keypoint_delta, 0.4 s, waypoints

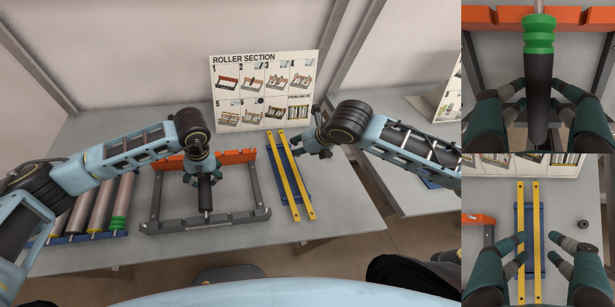R 233 467 355, 0 91 41, 99 -5 11, 30, tips 19 -23 131, 19 23 131, -19 23 131, -19 -23 131. L -82 507 269, 0 100 0, 99 0 12, 33, tips 19 25 130, 19 -24 131, -19 -24 131, -19 25 131. Base. Camera 613, 0 81 58, 100 0 0

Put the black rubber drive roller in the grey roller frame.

R500501501505499500496500499t500500500i500500500m500500500r500500500 L500520500486500498514500502t500478492i500535482m500536481r500464482 B500500500
